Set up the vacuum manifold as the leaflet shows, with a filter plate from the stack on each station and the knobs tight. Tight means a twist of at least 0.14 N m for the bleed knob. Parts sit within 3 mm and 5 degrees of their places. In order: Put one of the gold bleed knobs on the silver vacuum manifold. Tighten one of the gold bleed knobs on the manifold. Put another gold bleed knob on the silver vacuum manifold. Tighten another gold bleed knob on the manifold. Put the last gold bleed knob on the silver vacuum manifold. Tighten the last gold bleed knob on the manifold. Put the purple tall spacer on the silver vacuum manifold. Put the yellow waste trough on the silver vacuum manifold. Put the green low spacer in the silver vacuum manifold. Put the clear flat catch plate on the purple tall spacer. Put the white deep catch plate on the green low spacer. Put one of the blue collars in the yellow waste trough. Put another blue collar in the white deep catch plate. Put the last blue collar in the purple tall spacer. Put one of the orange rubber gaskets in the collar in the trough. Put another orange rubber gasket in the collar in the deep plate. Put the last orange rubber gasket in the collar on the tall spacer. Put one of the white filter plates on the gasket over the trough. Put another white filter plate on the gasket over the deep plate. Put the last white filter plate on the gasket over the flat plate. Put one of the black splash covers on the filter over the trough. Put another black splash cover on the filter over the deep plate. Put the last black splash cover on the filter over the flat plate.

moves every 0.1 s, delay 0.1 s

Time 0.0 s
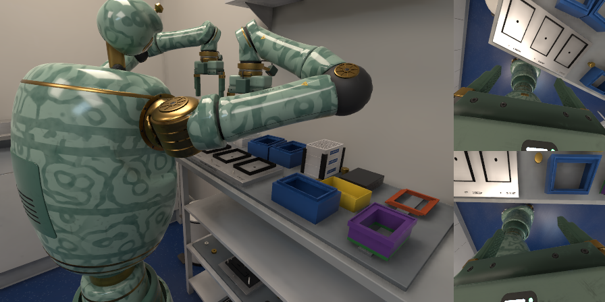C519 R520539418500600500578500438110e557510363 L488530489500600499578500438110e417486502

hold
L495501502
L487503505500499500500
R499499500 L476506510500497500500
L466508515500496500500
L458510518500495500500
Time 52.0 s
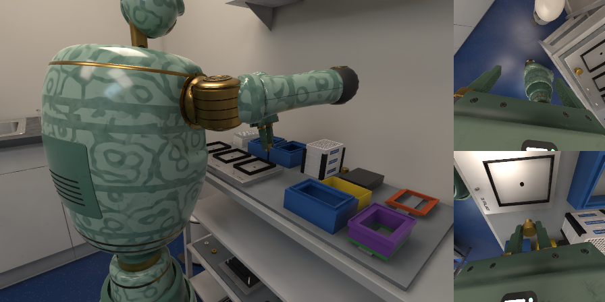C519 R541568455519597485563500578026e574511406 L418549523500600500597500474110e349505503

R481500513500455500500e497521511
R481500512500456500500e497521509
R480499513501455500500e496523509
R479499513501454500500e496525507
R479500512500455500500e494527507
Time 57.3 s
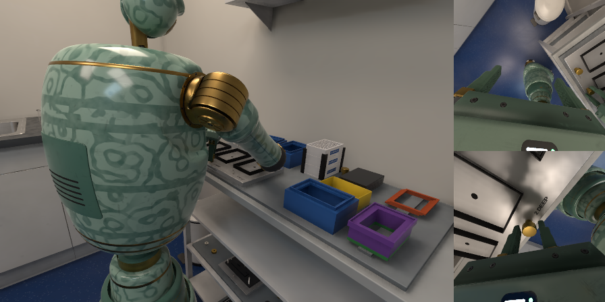C519 R489588477487599503485501401036e539567427 L417549523500600500597500474110e349505502

R501499500498500490500
R501499500
R500499499500500500500
hold
R500500500500500500495
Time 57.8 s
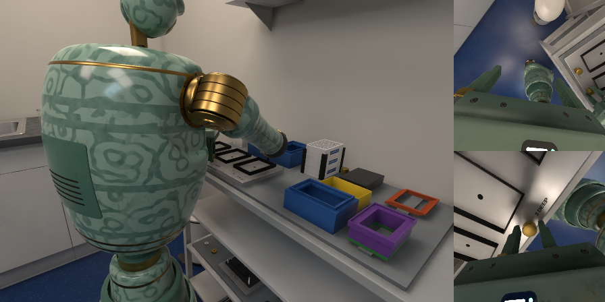C519 R490588477499600501485501401036e541558433 L418549523500600500597500474110e349505502

R501500499
hold
R501499499500500500482
hold
hold
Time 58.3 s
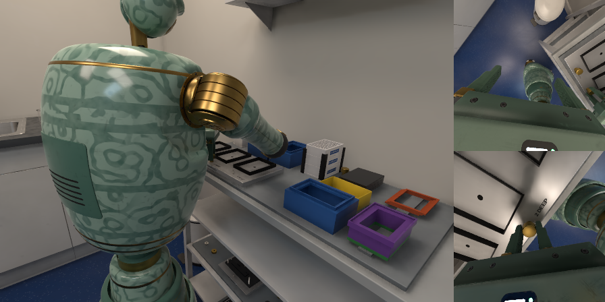C519 R490588477499600501485501401026e542558433 L417549523500600500597500474110e349505502

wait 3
Re504493502
Re511482504
Re516471506
Re516465507
R501500500500500499500e514461507
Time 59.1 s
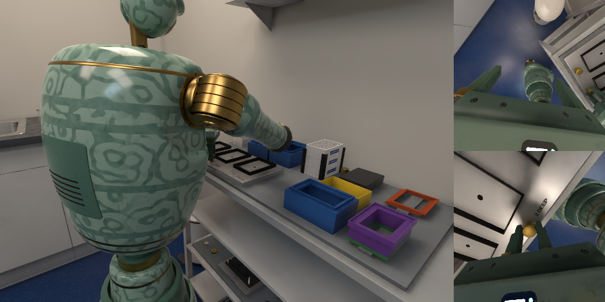C519 R490588477499600501485501401026e545552434 L418549523500600500597500474110e349505503

Re512459507
Re509457507
Re505456507
Re501455507
R502499500e498456507
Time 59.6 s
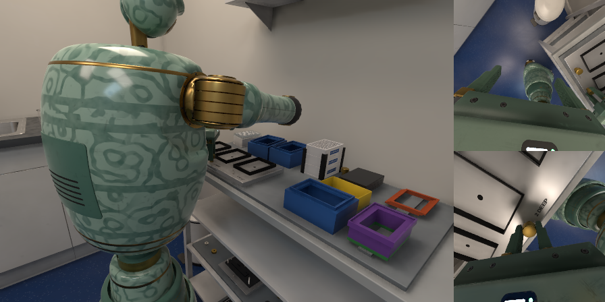C519 R490588477499600501485501401026e551530438 L418549523500600500597500474110e349505502

Re497469505
hold
R502499501
hold
hold
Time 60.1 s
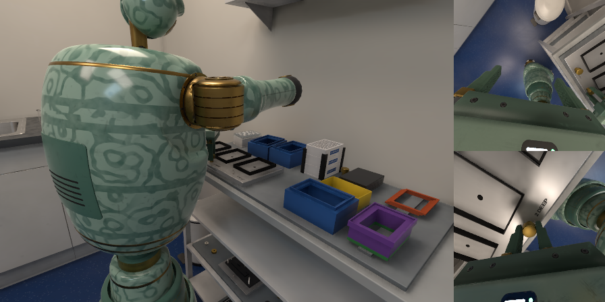C519 R489588477499600501484501401026e550518440 L417549523500600500597500474110e349505503

R502499501500523499500
R502499501500546500500
R502500501500555500500
R502500501500556500500e495479502
R502499501500555500500
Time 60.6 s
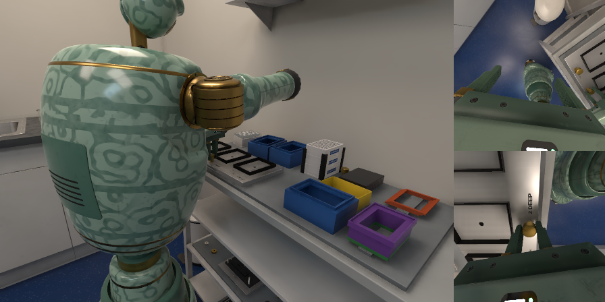C519 R489588477499600501428500431026e549513440 L417549523500600500597500474110e349505503

R502499501500556500500
R502499501500556501500
R502499501501556501500
R502499501501556501500e491481502
R502499501501555501500
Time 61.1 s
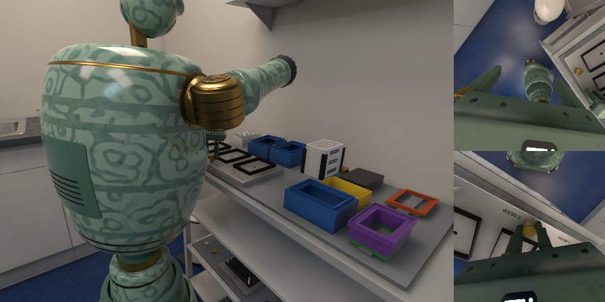C519 R489588476500600501404499528026e545504441 L417549523500600500597500474110e349505502

R502499501501555501500
R502499501501556501500e488480501
R502499501501556501500
R502499501501556501500e485479501
R503499501501556500500
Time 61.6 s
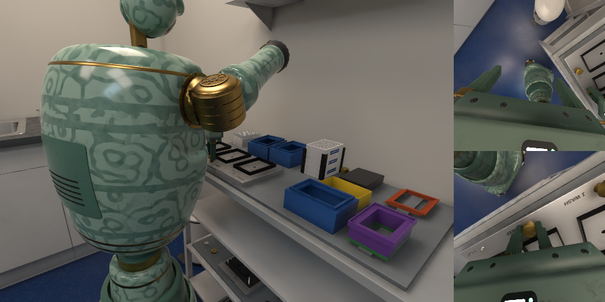C519 R489588476499600500476500597026e539494442 L417549523500600500597500474110e349505503

R503499501501555500500
R503499501501556500500e478478501
R503499501501556500500e480482501
R503499501501555500500e491492500
R503499501501556500500e494495500
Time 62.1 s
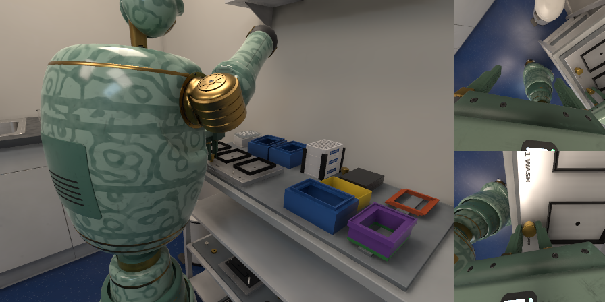C519 R489588476499600501572500569026e530483443 L417549523500600500597500474110e349505503

R503499501501556500500e497497500
R503499501500557500500e499499500
R503499501500556501500e500500500
R503499501501556501500e502500499
R503499501501555501500e503501499
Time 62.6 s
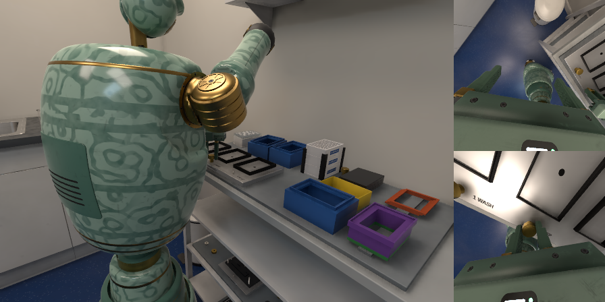C519 R489588476500600501596501472026e528482443 L417549523500600500597500474110e349505502

R503499501501556501500e503501499
R503499501501556501500e500499499
R503499501502556501500
R503499501502556500500
R503499501501551500500
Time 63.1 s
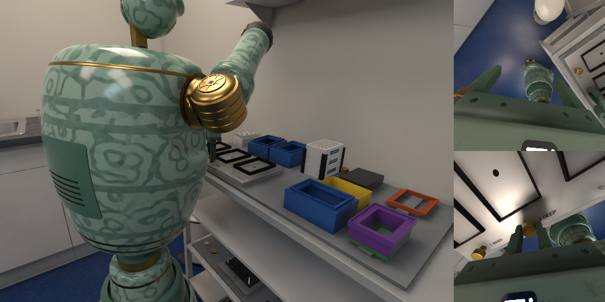C519 R489588476499600500523500403026e526481443 L417549523500600500597500474110e349505503

R503499501501532500500
R503499501501512499500
hold
hold
R500500500500500500500
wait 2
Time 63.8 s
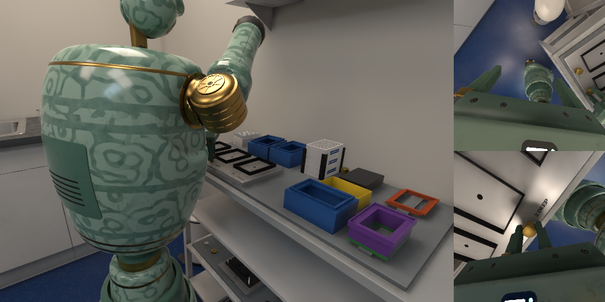C519 R489588476498600500485500401026e520478443 L417549523500600500597500474110e349505503

hold
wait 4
R500500500500500500510
hold
hold
hold
